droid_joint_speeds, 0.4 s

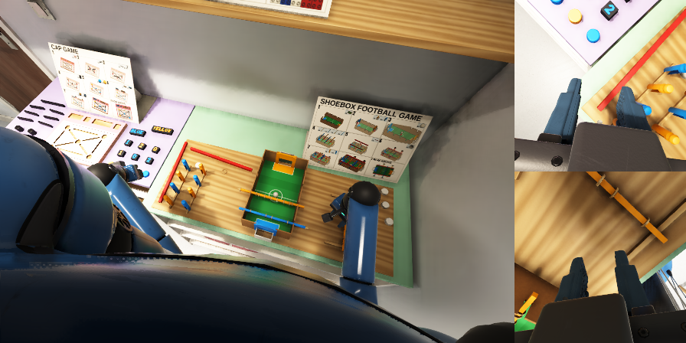R joints -4 -5 107 1 -102 44, 405 -188 110, 0 1 -100, -63 -78 -1, 32. L joints 58 -7 119 11 -84 -20, 328 538 195, 40 30 -87, 60 -80 0, 40. Torso joints 802. Base. Camera 93 19 909, 46 13 -88, 28 -96 0

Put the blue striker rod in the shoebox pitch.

[0.73, 0.22, -0.30, 0.01, 0.06, -1.86, 0.66, 0.00, 0.00, 0.00, 0.00, 0.00, 0.00, 0.57, 0.000, 0.000, 0.000, 0.000]
